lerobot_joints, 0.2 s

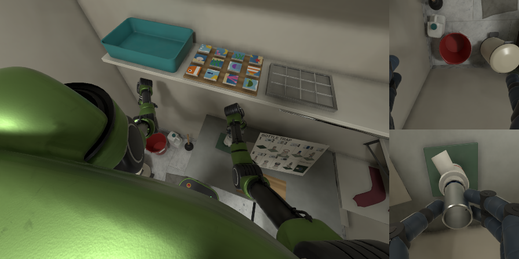R joints -28 25 68 -36 -107 -72, 560 -34 214, 0 3 -100, -6 100 3, 23, tips 0 -20 145, 12 20 146, -12 21 146. L joints 41 32 54 -28 -115 -46, 442 593 199, 0 0 -100, -100 0 0, 126, tips 0 75 145, 12 -74 147, -12 -74 147. Torso joints 843. Base. Camera 92 32 1029, 41 20 -89, 45 -89 0
{"right_j1.pos": -27.9, "right_j2.pos": 24.7, "right_j3.pos": 68.4, "right_j4.pos": -36.4, "right_j5.pos": -107.2, "right_j6.pos": -72.1, "right_grip.pos": 18, "right_thumb_x.pos": 0.0, "right_thumb_y.pos": -19.8, "right_thumb_z.pos": 144.9, "right_index_x.pos": 11.5, "right_index_y.pos": 20.0, "right_index_z.pos": 146.2, "right_middle_x.pos": -11.5, "right_middle_y.pos": 21.1, "right_middle_z.pos": 146.1, "left_j1.pos": 40.8, "left_j2.pos": 31.7, "left_j3.pos": 54.2, "left_j4.pos": -27.7, "left_j5.pos": -115.5, "left_j6.pos": -46.2, "left_grip.pos": 100, "left_thumb_x.pos": 0.0, "left_thumb_y.pos": 75.2, "left_thumb_z.pos": 145.4, "left_index_x.pos": 11.5, "left_index_y.pos": -74.1, "left_index_z.pos": 146.5, "left_middle_x.pos": -11.5, "left_middle_y.pos": -74.1, "left_middle_z.pos": 146.5, "t1.pos": 843.5, "forward.pos": 0.0, "left.pos": 0.0, "turn_left.pos": 0.0}

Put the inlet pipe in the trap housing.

{"right_j1.pos": -27.9, "right_j2.pos": 24.7, "right_j3.pos": 67.2, "right_j4.pos": -36.2, "right_j5.pos": -106.3, "right_j6.pos": -71.3, "right_grip.pos": 6, "right_thumb_x.pos": 0.0, "right_thumb_y.pos": -10.6, "right_thumb_z.pos": 141.9, "right_index_x.pos": 11.5, "right_index_y.pos": 13.6, "right_index_z.pos": 144.3, "right_middle_x.pos": -11.5, "right_middle_y.pos": 11.9, "right_middle_z.pos": 143.2, "left_j1.pos": 40.8, "left_j2.pos": 31.7, "left_j3.pos": 54.2, "left_j4.pos": -27.7, "left_j5.pos": -115.5, "left_j6.pos": -46.2, "left_grip.pos": 100, "left_thumb_x.pos": 0.0, "left_thumb_y.pos": 75.2, "left_thumb_z.pos": 145.4, "left_index_x.pos": 11.5, "left_index_y.pos": -74.1, "left_index_z.pos": 146.5, "left_middle_x.pos": -11.5, "left_middle_y.pos": -74.1, "left_middle_z.pos": 146.5, "t1.pos": 843.5, "forward.pos": 0.1, "left.pos": 0.0, "turn_left.pos": 0.0}
